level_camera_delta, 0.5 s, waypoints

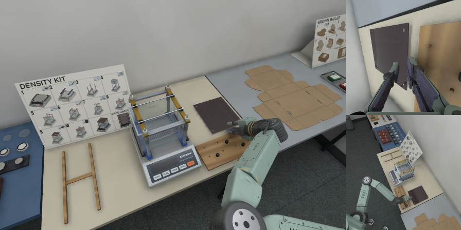R 287 677 510, -27 74 62, 29 68 -68, 18. Base. Camera 1542, 1 76 65, 100 -1 0

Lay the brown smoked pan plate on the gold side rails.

R497518509503501502500 B500500500
